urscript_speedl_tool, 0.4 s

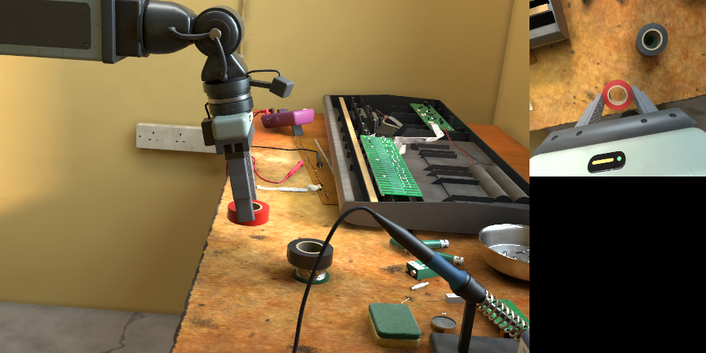R -7 338 908, 20 98 -1, -5 0 -100, 59. Camera 1161, 2 31 95, 100 -6 0

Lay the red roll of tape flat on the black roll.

speedl(in_tool([0.077, 0.077, -0.010, -0.03, 0.36, 0.12]), a=5)
rq_move(141)
